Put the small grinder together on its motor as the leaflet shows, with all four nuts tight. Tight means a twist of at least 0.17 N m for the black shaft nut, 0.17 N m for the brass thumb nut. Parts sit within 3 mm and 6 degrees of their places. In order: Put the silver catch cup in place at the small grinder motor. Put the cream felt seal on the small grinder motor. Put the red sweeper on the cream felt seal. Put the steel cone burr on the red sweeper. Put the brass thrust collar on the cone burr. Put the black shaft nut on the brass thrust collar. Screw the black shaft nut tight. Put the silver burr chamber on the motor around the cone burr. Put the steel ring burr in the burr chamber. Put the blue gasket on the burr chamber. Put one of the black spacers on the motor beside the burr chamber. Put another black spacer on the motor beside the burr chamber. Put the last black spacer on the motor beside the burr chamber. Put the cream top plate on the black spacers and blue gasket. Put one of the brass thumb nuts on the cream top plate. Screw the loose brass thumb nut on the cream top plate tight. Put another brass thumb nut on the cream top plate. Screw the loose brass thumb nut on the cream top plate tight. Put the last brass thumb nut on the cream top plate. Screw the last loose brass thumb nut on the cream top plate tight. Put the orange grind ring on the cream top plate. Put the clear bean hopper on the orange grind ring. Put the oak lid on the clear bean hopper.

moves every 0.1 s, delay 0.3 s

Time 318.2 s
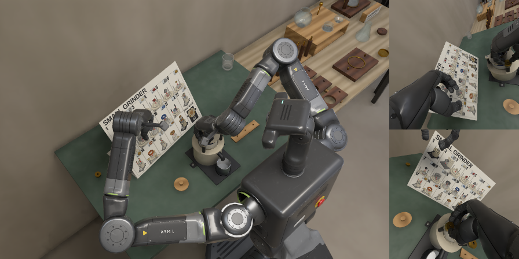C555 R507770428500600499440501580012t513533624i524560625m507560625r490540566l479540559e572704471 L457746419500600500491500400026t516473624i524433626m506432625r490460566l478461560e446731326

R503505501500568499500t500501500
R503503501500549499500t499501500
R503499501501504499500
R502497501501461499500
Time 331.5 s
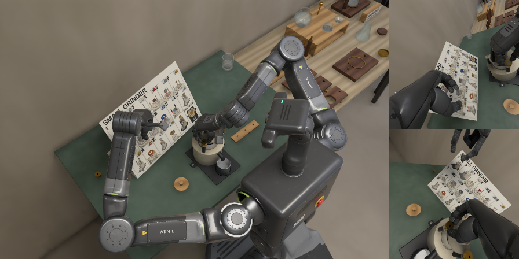C555 R507770427501600500408501540013t515533625i523561625m506560625r490540566l479540559e581709478 L457746419500600500491500400026t516473624i524433626m506432625r490460566l478461560e446731326

R500501500499481501500
R501504500499515501500e498488495
R502506500500540500500e490470487
R502506501500550499500m500501501
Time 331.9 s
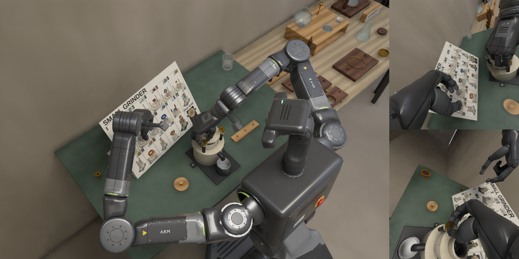C555 R507770427500600501405501468013t515533625i523561625m506560625r490540566l479540559e590720485 L457746419500600500491500400026t516473624i524433626m506432625r490460566l478461560e446731326

R502506501500554499500
R502506501499559500500m500501502
R503505501500563500500t502501499e452476462
R503505501500566499500m500502503e449480456
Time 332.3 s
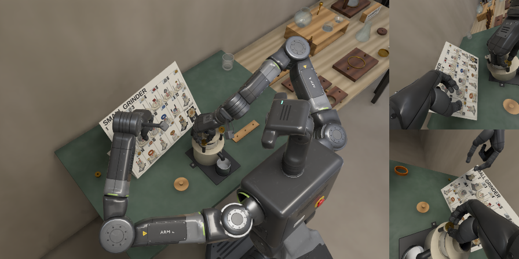C555 R507770427500600500400500508013t514533625i523561625m506560624r490540566l479540559e587712482 L457746419500600500491500400026t516473624i524433626m506432625r490460566l478461560e446731326

R503505501500568499500e451487455
R503505500500568499500m500503503e454501461
R504505500500568499500m500504503e458511467
R504505500500568499500e465514473
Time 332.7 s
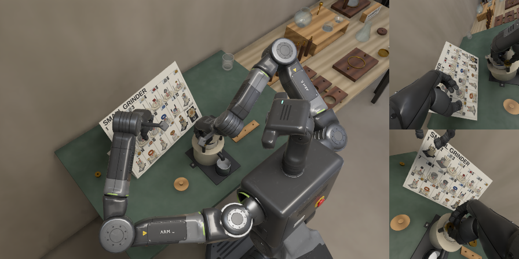C555 R507770428499600500445500584012t514533624i523561625m506558624r490540566l479540559e571702469 L457746419500600500491500400026t516473624i524433626m506432625r490460566l478461560e446731326

R504505500500568499500m499501500e472514478
R503503499500537500500t500500501
R502499499499489500500m500499500
R502496500499451500500
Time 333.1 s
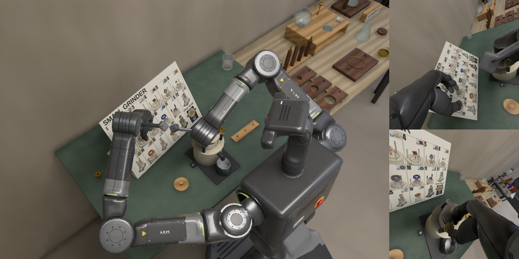C555 R507770428500600501531500595013t515533624i523561625m507561626r490540566l479540559e556703456 L457746419500600500492500400026t516473624i524433626m506432625r490460566l478461560e446731326

R502497501500437500500e528486521
R501498500500433500500
R500499500500433500500m500501500
R500499499500433500500
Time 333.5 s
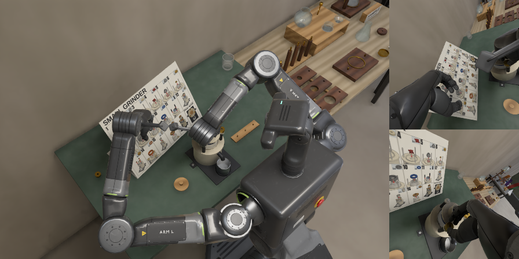C555 R508770428500600500514500599012t516533625i523561625m506560625r490540566l479540559e556704456 L457746419500600500491500400026t516473624i524433626m506432625r490460566l478461560e446731326

R501499499500434500500
R501498499500436501500
R501499500500440501500
R501499500500443501500
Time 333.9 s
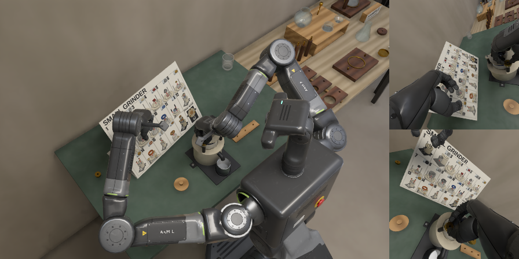C555 R507770428501600500440501580013t515533625i523561625m506560625r490540566l479540559e570703468 L457746419500600500491500400026t516473624i524433626m506432625r490460566l478461560e446731326

R501499500499447500500
R501498500499451500500
R500500500499472501500
R500503500499506501500
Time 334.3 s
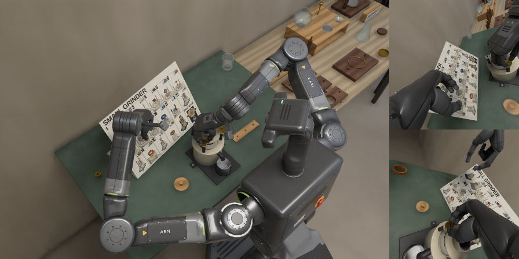C555 R507770427500600501400500500013t515533625i523561625m506560625r490540566l479540559e586714482 L457746419500600500491500400026t516473624i524433626m506432625r490460566l478461560e446731326

R501506500499534500500e492476490
R502505500500548500500
R502504500500552500500t501500500
R501504500500557500500i500499500
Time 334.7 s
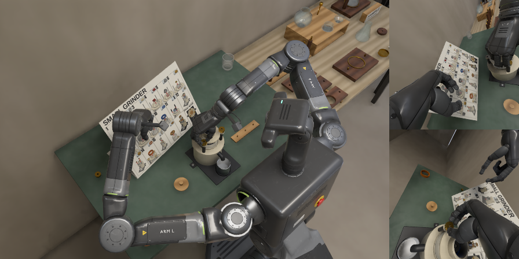C555 R507770427500600501404500473013t515533625i523561625m506560625r490540566l479540559e590721486 L457746419500600500491500400026t516473624i524433626m506432625r490460566l478461560e446731326

R501504501500561500500e453476464
R501503501500565500500t503499500e450478458
R502503501500568500500t504500500
R502503501501568500500
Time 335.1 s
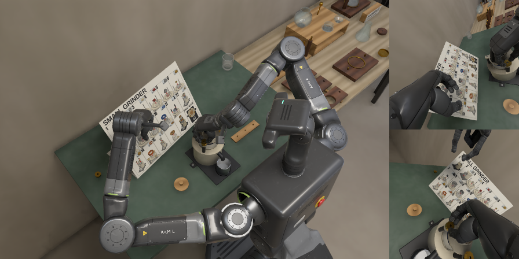C555 R507771427500600500412500547012t513534624i523561625m506560625r490540566l479540559e581709478 L457746419500600500491500400026t516473624i524433626m506432625r490460566l478461560e446731326

R502503501501567499500t505500500i501499500
R503504501501567499500t501500500
R504505500500568499500i500501500
R504505499499558499500t499501500i499501500
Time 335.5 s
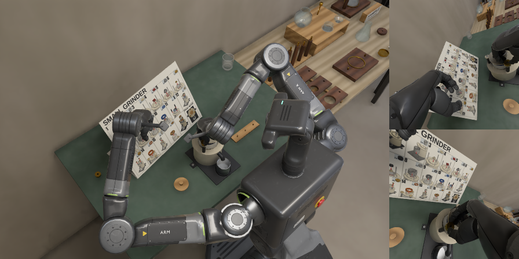C555 R507770427499600500481500598013t515533624i523560625m506560625r490540566l479540559e564703463 L457746418500600500492500400026t516473624i524433626m506432625r490460566l478461560e446731326

R503505499499535499500
hold
hold
hold
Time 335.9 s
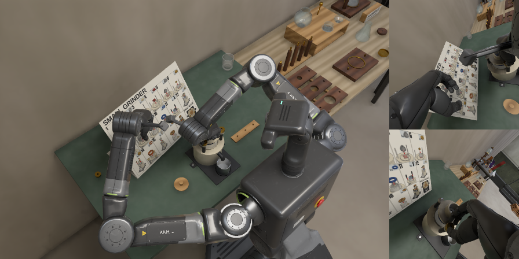C555 R508771428499600500558500582013t516533624i524561625m506560625r490540566l479540559e553706453 L457746419500600500491500400026t516473624i524433626m506432625r490460566l478461560e446731326

R502499499500476499500t500494501i500505500m500505500
R501496498500451499500t500490501i500508500m500508500
R502495497500435500500t499489501
R502497498501433500500t500495500e530483520
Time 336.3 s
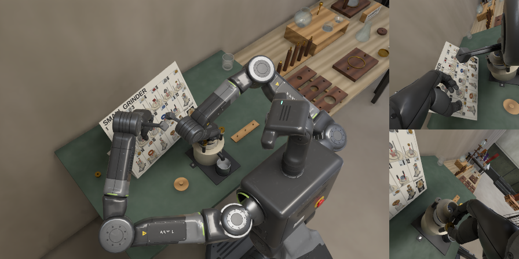C555 R508771427499600500561501579012t515533624i523561625m506560625r490540566l479540559e552706453 L457746419500600500491500400026t516473624i524433626m506432625r490460566l478461560e446731326

R502499500501433500500t500500499e537485526
R502500500500434500500e540503537
R502499500499435500500t500501500
R503499501499434500500
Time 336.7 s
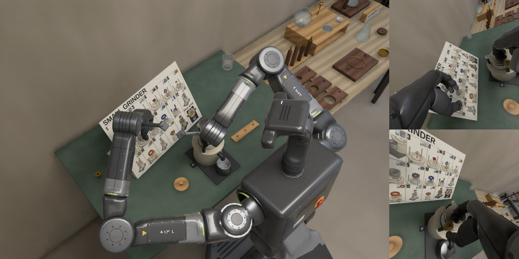C555 R508770427500600500482500598029t515524625i523568625m506567625r490540566l479540559e560703459 L457746419500600500491500400026t516473624i524433626m506432625r490460566l478461560e446731326

R502498502500437501500
R502499501500442501500
R501499501500446501500
R501499501499450500500
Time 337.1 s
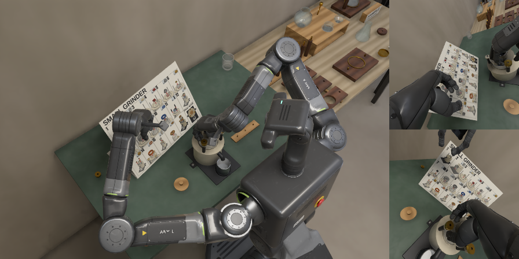C555 R508770427501600500413501549029t515525624i523568625m506568625r490540566l479540559e576707474 L457746419500600500491500400026t516473624i524433626m506432625r490460566l478461560e446731326

R500499501499453500500
R500503501499467501500e506520507
R501509501499484501500
R502509500
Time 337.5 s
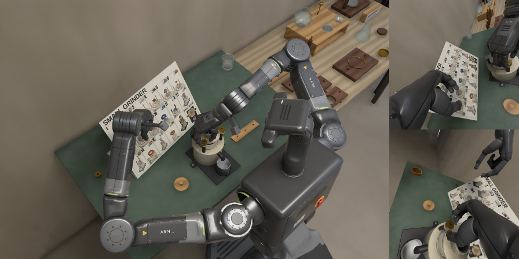C555 R508770427501600501402501480028t515525624i523568625m506568625r490540566l479540559e590718485 L457746419500600500491500400026t516473624i524433626m506432625r490460566l478461560e446731326

R502506500
R501502500
hold
R501500500
